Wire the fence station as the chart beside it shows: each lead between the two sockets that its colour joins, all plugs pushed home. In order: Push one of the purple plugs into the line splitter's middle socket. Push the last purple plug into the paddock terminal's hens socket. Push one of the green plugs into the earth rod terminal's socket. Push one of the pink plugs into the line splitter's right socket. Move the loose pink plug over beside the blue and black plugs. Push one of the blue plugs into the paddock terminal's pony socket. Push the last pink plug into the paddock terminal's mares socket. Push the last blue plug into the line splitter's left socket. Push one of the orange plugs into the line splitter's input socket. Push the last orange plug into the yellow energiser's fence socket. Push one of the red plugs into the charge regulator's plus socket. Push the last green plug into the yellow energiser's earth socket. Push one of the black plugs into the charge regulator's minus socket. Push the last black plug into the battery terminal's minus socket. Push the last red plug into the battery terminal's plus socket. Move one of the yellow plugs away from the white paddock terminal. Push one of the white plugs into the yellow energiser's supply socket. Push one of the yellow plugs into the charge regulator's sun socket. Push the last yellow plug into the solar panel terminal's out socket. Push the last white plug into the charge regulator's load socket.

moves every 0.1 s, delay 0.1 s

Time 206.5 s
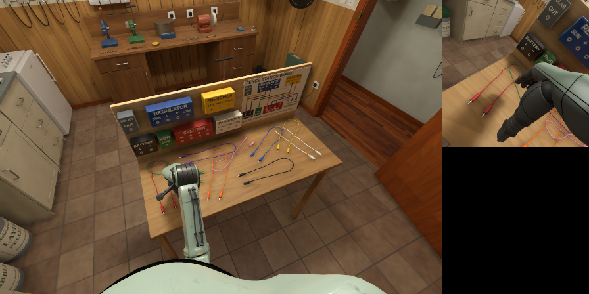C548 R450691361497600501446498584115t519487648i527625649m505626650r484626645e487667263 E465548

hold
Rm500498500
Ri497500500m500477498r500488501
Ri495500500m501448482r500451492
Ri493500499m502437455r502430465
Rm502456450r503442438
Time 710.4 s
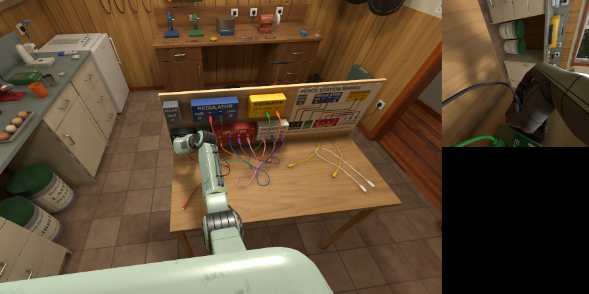C548 R461690421504571570401514491010t522535629i524577631m508552589r487548580e499643301 E583548

hold
Ri501495500
Ri501495500
Rt500501499i501495500
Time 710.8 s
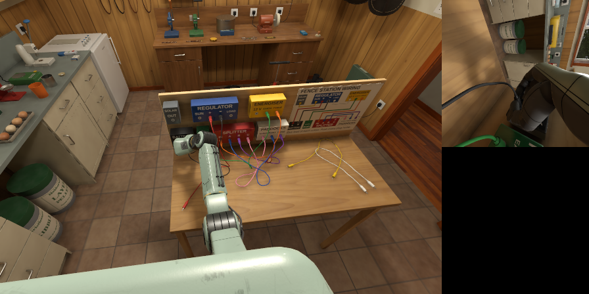C548 R462690420504571570401514491003t522540629i524571631m508552589r487548580e499643301 E583548

Rt500496500i500495500
Rt500501499i500498499r500500499
Rt501507497i501496497m500500497r500500497
Rt502512495i502493495m500500496r500500496
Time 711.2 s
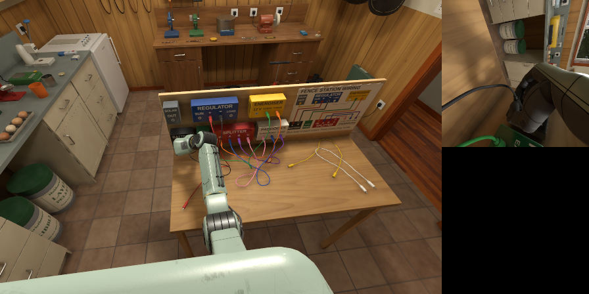C548 R461690420504571570401514491002t522539629i525567631m508552589r487548579e499643301 E583548

Rr500500496
Rt501510496i501491496m500500496r500500496
Rm500500496r500500497
Rm500500496r500501497
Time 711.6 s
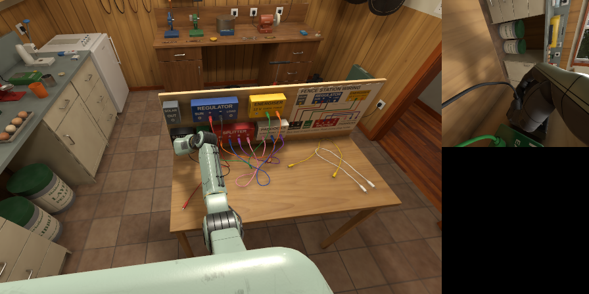C548 R462690420504572570401514491000t522542628i525567630m508552584r487548574e499643300 E583548

Ri502491495m500500496r500501497
hold
R499499500m500500497r500501497
R499499501t502508497i501492496m500501497r500501497
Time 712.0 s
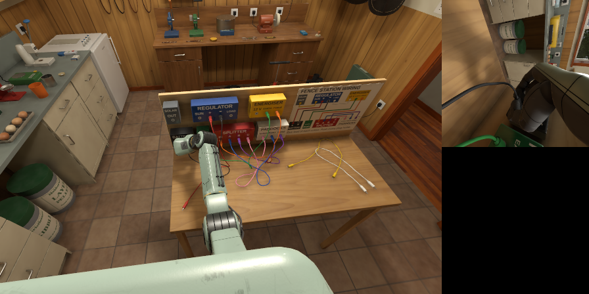C548 R461690420504572570401514491000t522542628i525567630m508553579r487549571e499643300 E583548

R498500502t501505499i500495498
Rt501504499i501496498m500501498r500502498
R499499503t501505498i501495497
Rt500506498i501494497
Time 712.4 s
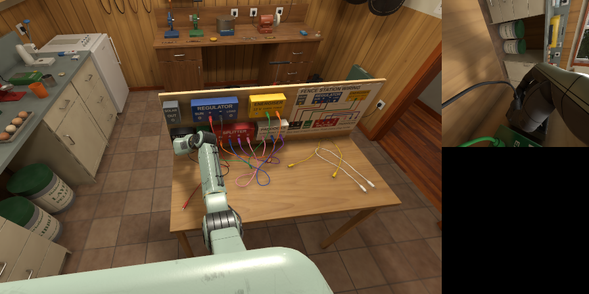C548 R461690421504572570401514491000t523541628i525567631m508554576r486551567e499643301 E583548

R500500504t500507497i501493496
Rt500508497i501492496
Rt501509497i502491496
Ri502491496
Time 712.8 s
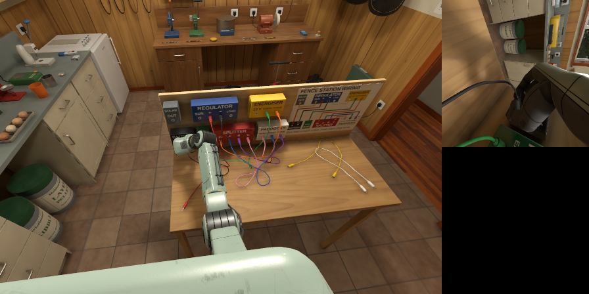C548 R461690422503572570401514491000t523542628i525567630m508554576r486552567e499642302 E583548

hold
Rt500507498i501494497
R499499501t500502499i500498499
R500499500t500499500i499500500
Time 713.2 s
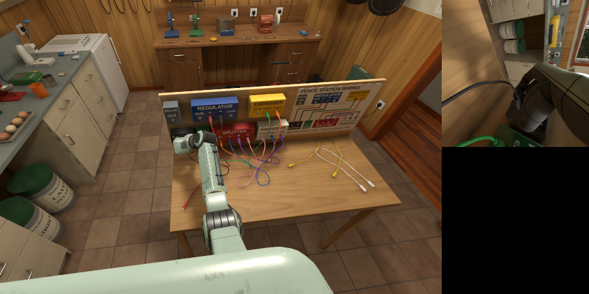C548 R461690421504571570401514491000t523541628i526567630m508554576r486552567e499642302 E583548

R500499500i500501500
R500498499t500499500i500501500
hold
R500499499t500497500i499503499
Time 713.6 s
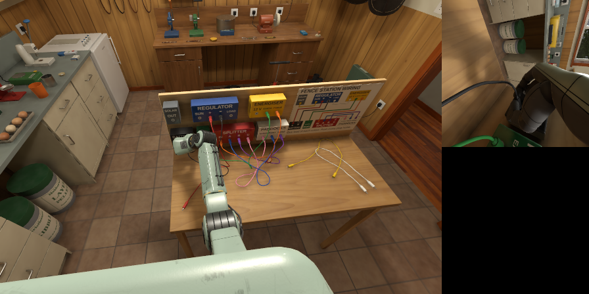C548 R461690421503571570401514491003t523539628i525569630m508554576r486552567e499643301 E583548

R500499499t500497500i499503499
hold
Ri500502501m500499502r500499502
Rt500501500i500503501m500499507r500498506
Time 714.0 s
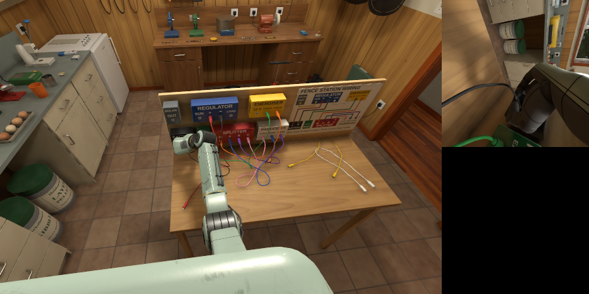C548 R461689421503572570401514491007t523536628i524572630m508554576r486552567e499643301 E583548

Rm500498509
Rt499502500m500499509r500499507
Rm500500506r500499506
hold
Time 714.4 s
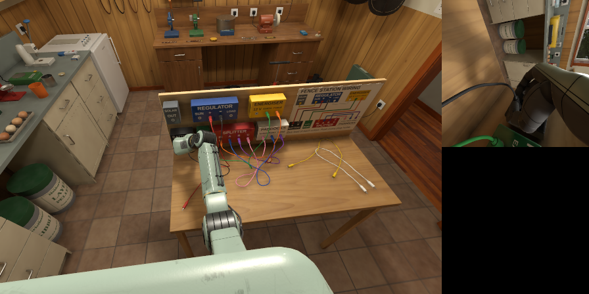C548 R461689421504572570401514491006t522538628i524574631m508552586r487550575e499643301 E583548

Ri500499500m500501503r500499504
Rt500504500i500495500
hold
Rt500504500i500495500
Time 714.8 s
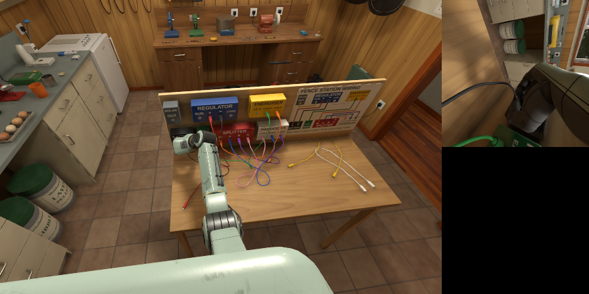C548 R461689421504572570401514491003t522540628i524571631m508553590r487548580e499643301 E583548

Rt500498500i500495500
Rt501501499i501497498m500500499r500500499
Rt501506497i501495496m500500496r500500496
Rt501511495i501493495
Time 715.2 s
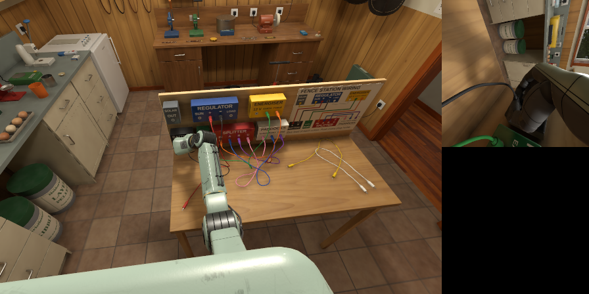C548 R461689421504571570401514491002t522539628i525568630m508553589r487548579e499643301 E583548

Ri501493496m500500496r500500496
Rt501510496i501491496m500500496r500500497
Rm500500496r500500497
Ri502491496m500500496r500500497
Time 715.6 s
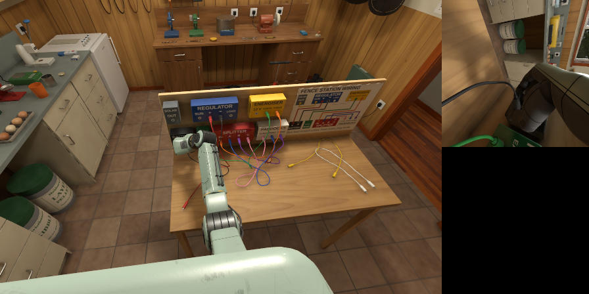C548 R461689421504572570401514491000t522541628i525568630m508553583r487548574e499643301 E583548

Rm500500496r500501497
hold
Rm500500497r500501497
hold
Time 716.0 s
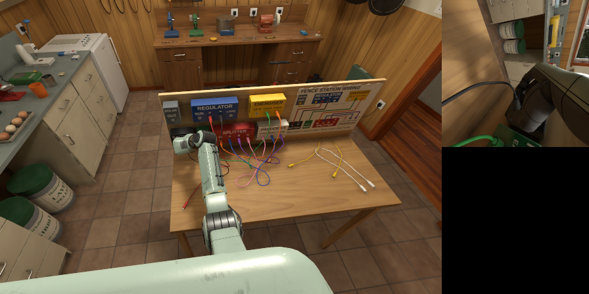C548 R461689421504572570401514491000t522541628i525568630m508553579r487549571e499643301 E583548

Rm500501497r500501498
Rt502511495i501491495r500502498
Rt502515493i502487493m500501499
Ri502487492
R500499500t502516492i502486492
R499499502
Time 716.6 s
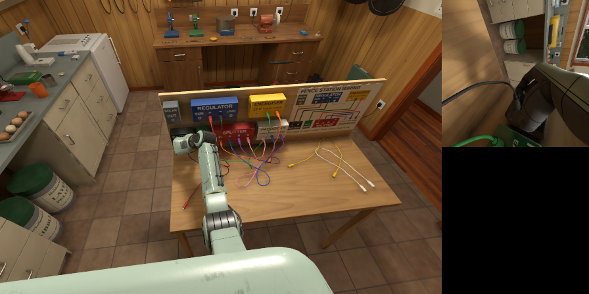C548 R461689421504572570401514491000t522542628i525567630m508554576r487552567e499643301 E583548

R499499503t502513494i502489494
R498500503i499489494
Rt502514494i499487493
R498500504t502516493i501486492
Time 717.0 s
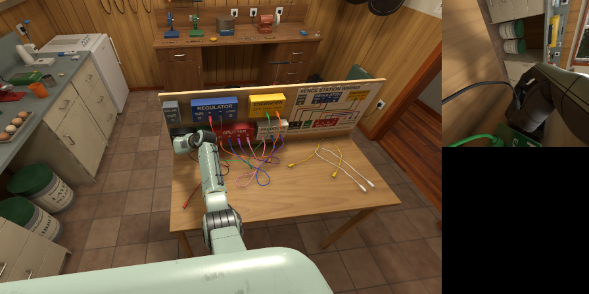C548 R461689422504572570401514491000t523542628i526567630m508554576r487552567e499642302 E583548

R499499506
R499499507
R498500507
R498500507
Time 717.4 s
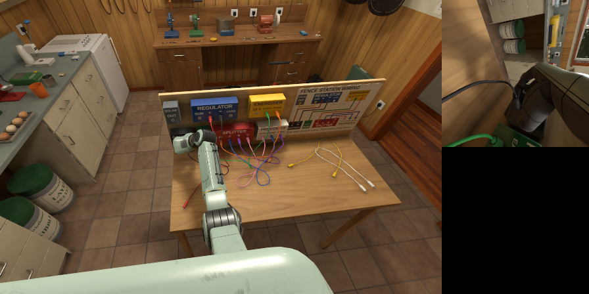C548 R461689423504572570401514491000t524542628i527567630m508554576r487552567e499642303 E583548

R498500507
R498500508
R498500508
R498499508
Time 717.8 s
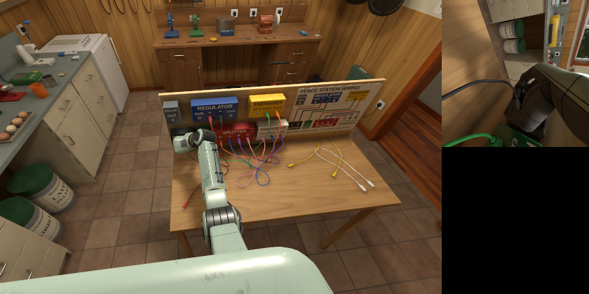C548 R461689423504572570401514491000t524542627i527567630m508554576r487552567e499641304 E583548

hold
hold
R497500508
hold
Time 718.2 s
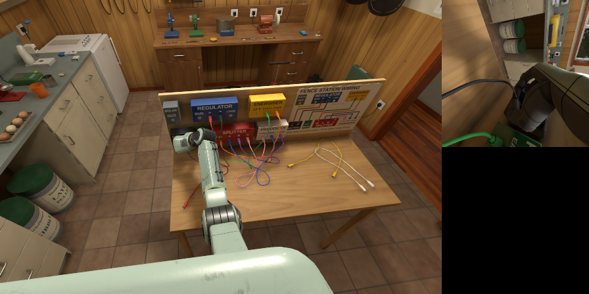C548 R461689424503572570401514490000t524542627i528567630m508554576r487552567e498640305 E583548

R497499508
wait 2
R498499506
R499499503
R499500502
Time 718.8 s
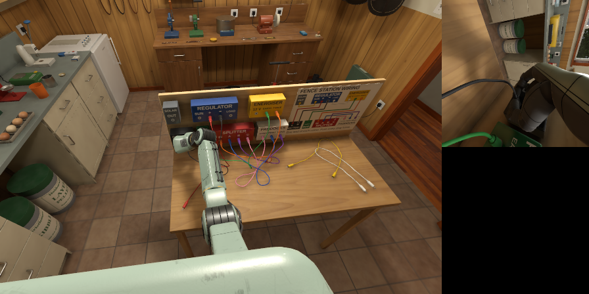C548 R461689424503571570401514490000t524542627i528567629m508554576r487552567e498640305 E583548

R500500500
R500499498
R500500497
hold
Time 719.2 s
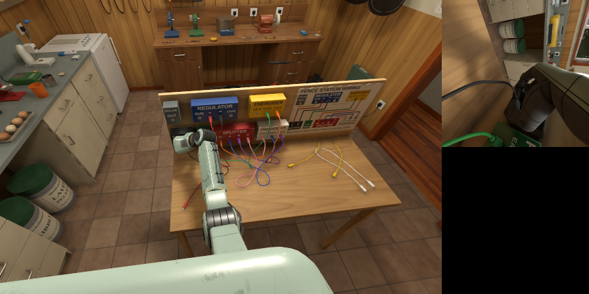C548 R461689423504571570401514491000t523542628i527567630m508554576r487552567e499641303 E583548

hold
hold
Rt501508497i499492496
R499500499t501500500i500499500
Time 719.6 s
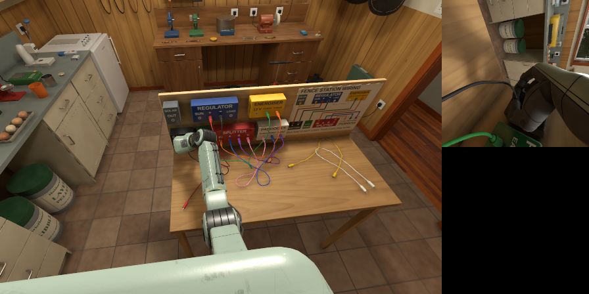C548 R461689422504571570401514491000t522542628i527567631m508554576r487552567e499642302 E583548

Rt500499500i501500500
Ri501501499
Rt500500499
Rt500500499i500501499
Rt500496500i500505500m500500501r500500501
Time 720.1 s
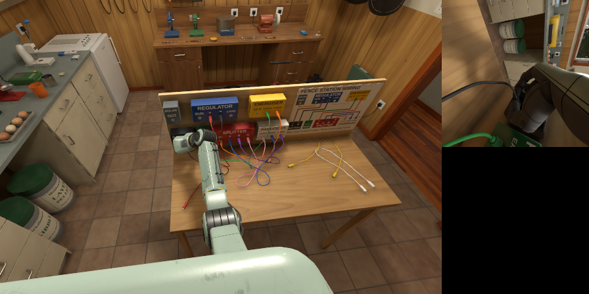C548 R461689422503571570401514491003t522540628i527569631m508554576r487552567e499641302 E583548

Rt500492502i499510500m500499506r500498506
Rt501493500i498508500m500498509r500497508
Rt500498500i497504500m500498509r500497508
Rt500502499m499500507r500499506
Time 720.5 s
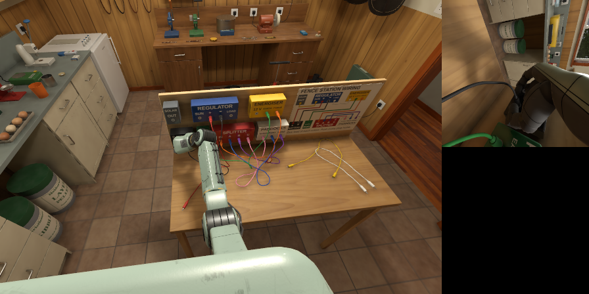C548 R461689422503572570401514491013t522533629i526578630m508552583r487549574e499641303 E583548

R500497498t500502500i498500500r500500504
R499493496m500501503
R499488491
R499484485500501500500m500500501r500500501
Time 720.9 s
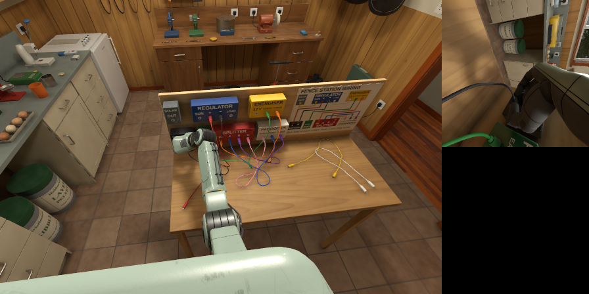C548 R461687421503572570401514491012t522535629i523578630m508553589r487548579e499642302 E583548

R500485475498502501500
R502488467495502501500
R503491464493503502500
R503492463491505503500
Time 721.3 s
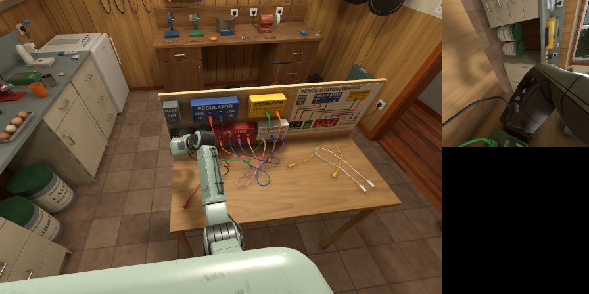C548 R461681409504575566401512492011t522535629i523578630m508553590r487548580e500648294 E583548

R503495463489506503500
R502498464488507504500
R501500468487508504500
R501503472486508504500
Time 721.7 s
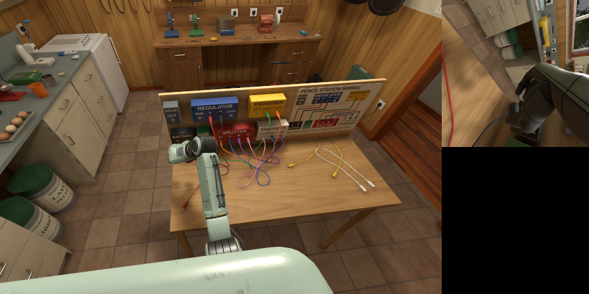C548 R461680392505584554400505501011t522535629i523578630m508553590r487548580e501654286 E583548

R500505475486508505500
R500506478486507505500
R500506481486507504500
R499507483486508504500
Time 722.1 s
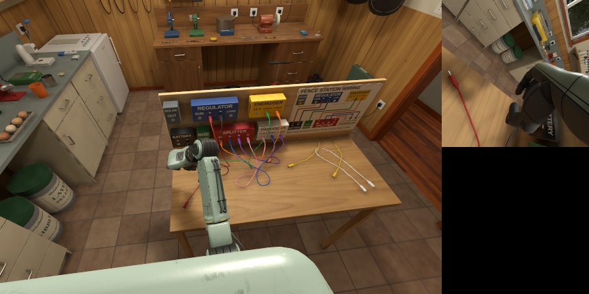C548 R461682380503594535401499512011t522535629i523578630m508553590r487548580e501656282 E583548

R499508484486508505500
R499509485486507505500
R499510485486507504500
R499510486486507504500
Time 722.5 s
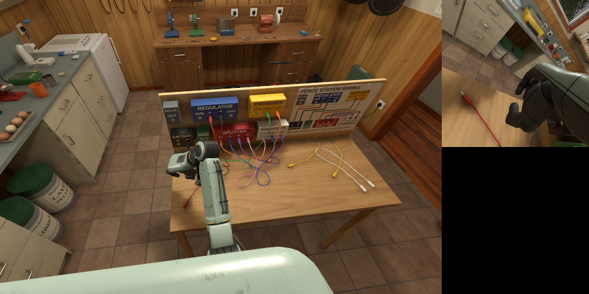C548 R460686371499599515403496524011t522535629i523578630m508553590r487548580e502657282 E583548

R500511487487507505500
R500511487487507505500
R501512487486507504500
R501514487486507504500
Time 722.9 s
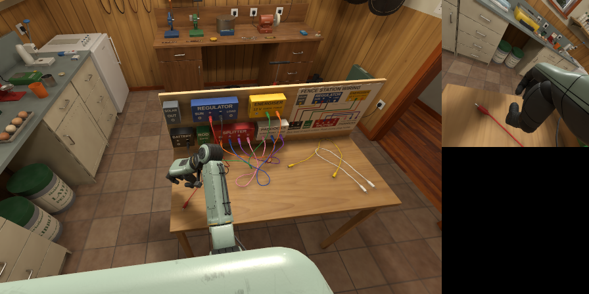C548 R459691364492600495407495535011t522535629i523578630m508553590r487548580e503657281 E583548

R502516487487507505500
R502518487487507505500
R502521487488507504500
R503523488489506504500
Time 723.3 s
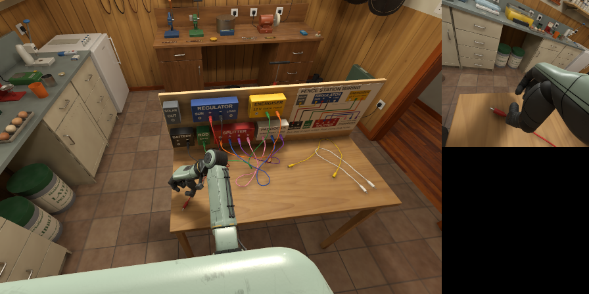C548 R459698357484596476411497546011t522535629i523578630m508553590r487548580e505658280 E583548

R503521491491505503500
R502517495493504502500
R502512496496502501500
R501508497498501501500
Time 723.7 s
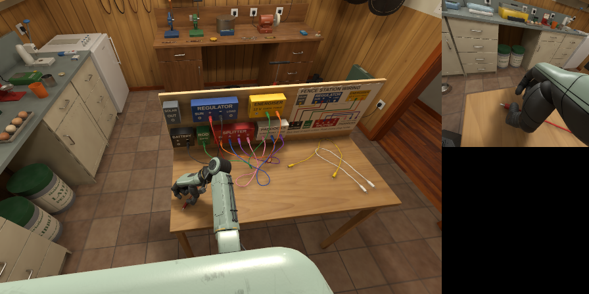C548 R459706352478591465415499552011t522535629i523578630m508553590r487548580e506659278 E583548

hold
R500501500500501500500
hold
hold
